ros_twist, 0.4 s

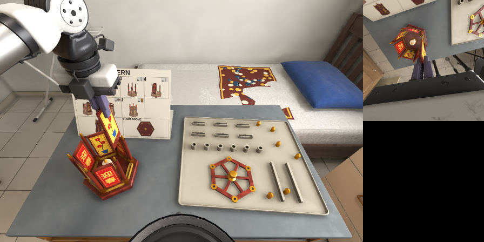R 566 193 338, 0 0 -100, -7 -100 0, 4. Base. Head 0 47. Camera 249 0 645, 68 0 -73, 0 -100 0

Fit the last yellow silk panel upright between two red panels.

twist: {linear: {x: -0.001, y: 0.004, z: -0.222}, angular: {x: 0.00, y: 0.00, z: 0.00}}
gripper: {position: 0.000}
cmd_vel: {linear: {x: 0.000, y: 0.000}, angular: {z: 0.000}}
head: {pan: 0.00, tilt: 0.00}
